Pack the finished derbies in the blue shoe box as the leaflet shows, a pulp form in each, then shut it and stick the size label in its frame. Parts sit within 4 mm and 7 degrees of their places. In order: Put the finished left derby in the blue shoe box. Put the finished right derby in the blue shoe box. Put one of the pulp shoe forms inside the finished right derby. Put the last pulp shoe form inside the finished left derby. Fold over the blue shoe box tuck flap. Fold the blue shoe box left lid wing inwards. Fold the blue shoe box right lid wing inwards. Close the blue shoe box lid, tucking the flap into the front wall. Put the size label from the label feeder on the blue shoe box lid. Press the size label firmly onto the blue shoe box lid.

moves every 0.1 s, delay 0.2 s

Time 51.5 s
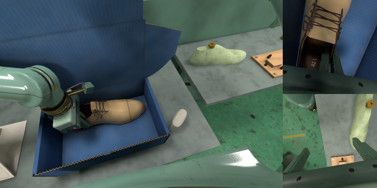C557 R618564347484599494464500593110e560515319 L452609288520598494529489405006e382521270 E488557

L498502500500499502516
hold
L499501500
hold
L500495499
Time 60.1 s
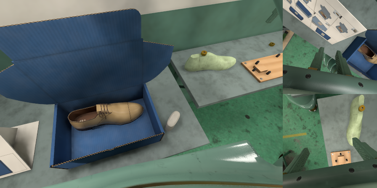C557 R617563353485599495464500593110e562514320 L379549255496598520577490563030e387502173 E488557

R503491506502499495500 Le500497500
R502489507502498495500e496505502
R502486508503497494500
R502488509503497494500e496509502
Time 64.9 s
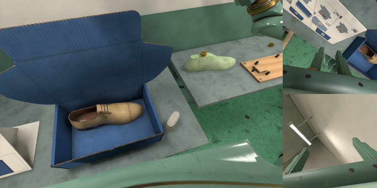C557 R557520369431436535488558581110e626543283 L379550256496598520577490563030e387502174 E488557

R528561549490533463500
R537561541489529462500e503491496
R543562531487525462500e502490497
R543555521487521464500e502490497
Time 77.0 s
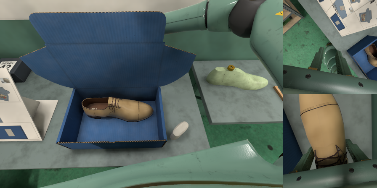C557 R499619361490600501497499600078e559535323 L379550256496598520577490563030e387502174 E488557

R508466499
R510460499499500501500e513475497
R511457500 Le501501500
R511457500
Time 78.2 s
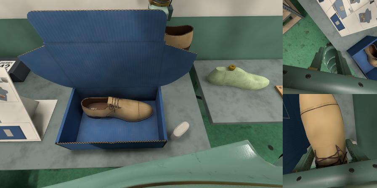C557 R510575360490599500497500600078e573509316 L379549255496598520577490564030e387501173 E488557

R507456500506500500500
R507456499506500501500
R507456499505500501500
R507457499505500500500
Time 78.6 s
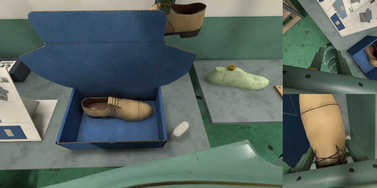C557 R514557360490599506496494600078e576501312 L379549255496598520577490563030e387501173 E488557

R506456499506500500500e502479487
R506456499506500500500
R507458496506500500500
R506461492506500500500
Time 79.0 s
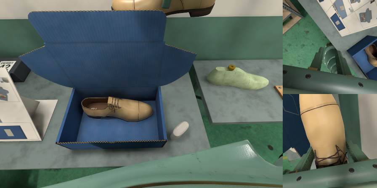C557 R516539360489599514496486599078e578493307 L379549255496598520577490563030e387501173 E488557

R503466483506500501500
R500472473506500501500
R498476466506500500500e511483478
R496479463505500500500
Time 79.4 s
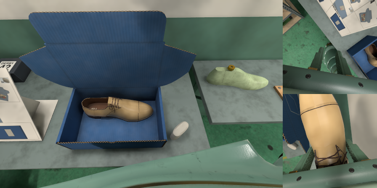C557 R519523357489597522496477597078e580486301 L379550256496598520577490563030e387502173 E488557

R493485462504500500500e508490484
R490491461
R486497461e501496495
R483500460
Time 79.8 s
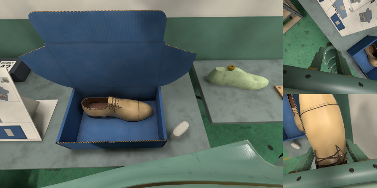C557 R517515342489595530497469595078e585480293 L379549255496598520577490563030e387501174 E488557

R482504461e495496498
R482506462e494498501
R483514466498500500500
R483521470496500500500
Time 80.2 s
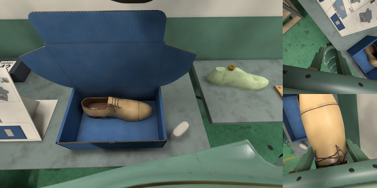C557 R510515326489595531497469595078e584478290 L379549255496598520577490563030e387501173 E488557

R483527473495500500500
R482529474495500501500
R482530475495499500500
R482531477495499500500
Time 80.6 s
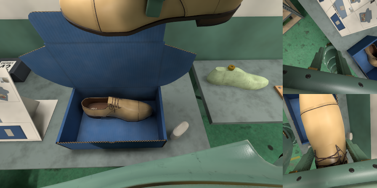C557 R503523313489596527497473596077e580477292 L379549255496598520577490563030e387501173 E488557

R483534481495500500500
R484536485495500500500
R485538489494500500500
R485539492494500501500
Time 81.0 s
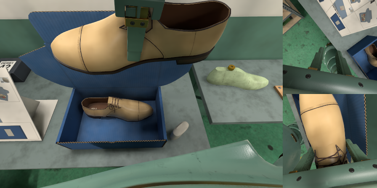C557 R496537303489597520497479598077e572478296 L379549255496598520577490563030e387501174 E488557

R485539493495500501500
R485539493495500500500
R486539493495500500500
R486539493495499500500
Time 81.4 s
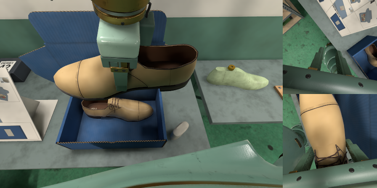C557 R489554300489599513497487599077e564484303 L379549255496598520577490563030e387501173 E488557

R486539492495500500500
R487539492495500500500
R488539492496500500500
R490539493
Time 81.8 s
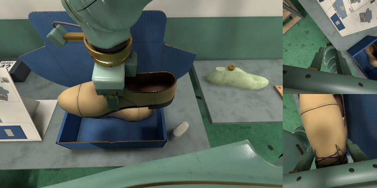C557 R484569297490599507496493600077e554493310 L379549255496598520577490563030e387501173 E488557

R492536494498500501500
R494531494
R495523495499500500500
R497516496499500500500
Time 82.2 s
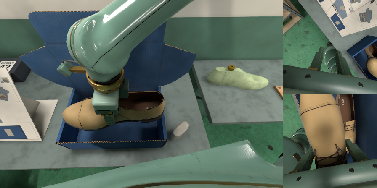C557 R479588294490599502497498600077e545503314 L379549255496598520577490563030e387501173 E488557

R498508497499500500500
R500502499
hold
hold
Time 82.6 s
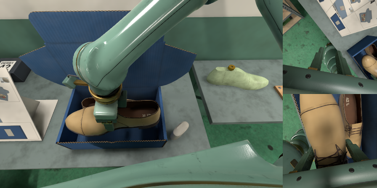C557 R477596292490600500497499600077e541508316 L379549255496598520577490563030e387501173 E488557

R500504499
R500511499
R499518498
R499521498
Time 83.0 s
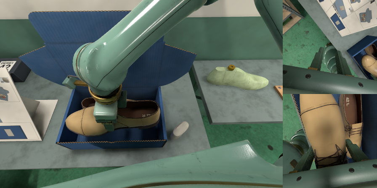C557 R477597293490600500497499600077e541509316 L379549255496598520577490563030e387501174 E488557

R500523498
R500524497
R501524497
R501524498
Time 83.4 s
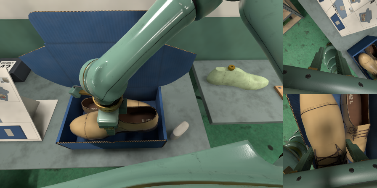C557 R476606292490600500497499600077e538515317 L379549255496598520577490563030e387501173 E488557

R500523499
R501523499
R501520499
R501517499
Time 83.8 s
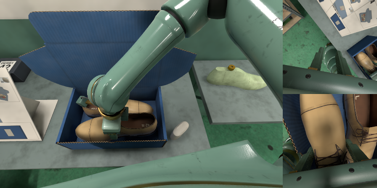C557 R476617291490600500497500600077e535523318 L379549255496598520577490563030e387501173 E488557

R500512499
R500508500
R500503500
hold
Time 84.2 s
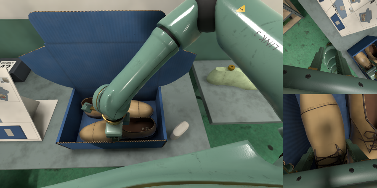C557 R477625291490600500497500600077e533529318 L379549255496598520577490563030e387501173 E488557

hold
R501499499
R501501499
R500502500
R500501500
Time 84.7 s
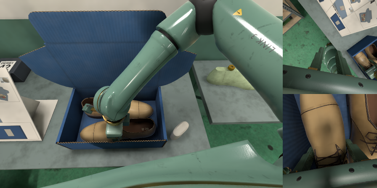C557 R476627291490600500497499600077e533530318 L379549255496598520577490563030e387501173 E488557

hold
hold
hold
R500502500500500500514
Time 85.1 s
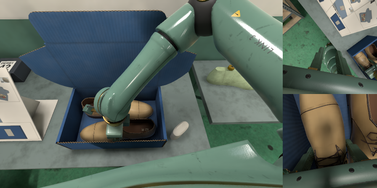C557 R476628291490600501497499600077e533531318 L379549255496598520577490563030e387501174 E488557

R500502500500500500508
hold
hold
R501498499
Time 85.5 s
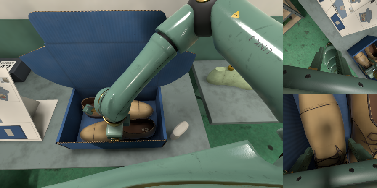C557 R476628291490600501497499600085e532531318 L379549255496598520577490563030e387501174 E488557

R501490500
R501481500
R501471500
R502465501
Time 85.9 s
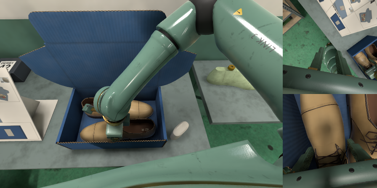C557 R477626291490600501497499600085e533530318 L379549255496598520577490563030e387501174 E488557

R504463502
R507463504
R511464506
R513465507
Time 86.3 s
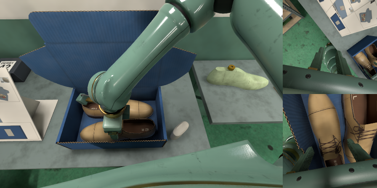C557 R478611292490599501497499600085e537519318 L379549255496598520577490563030e387501174 E488557

R515465508
R515466508
R513469507
R511473506
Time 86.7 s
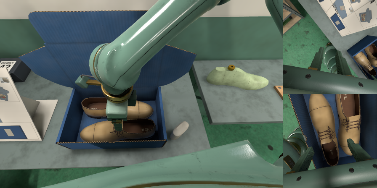C557 R483596295490599501497499600085e546508317 L379549255496598520577490563030e387501174 E488557

R508480505
R506486503
R503492501
hold
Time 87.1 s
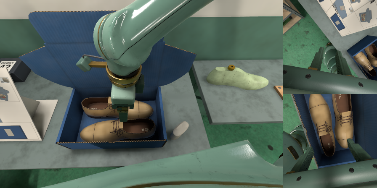C557 R488586297490599501497499600085e555502315 L379549255496598520577490563030e387501174 E488557

R501500500
hold
R502499500499500500503
R507494501
R515487503500500499494
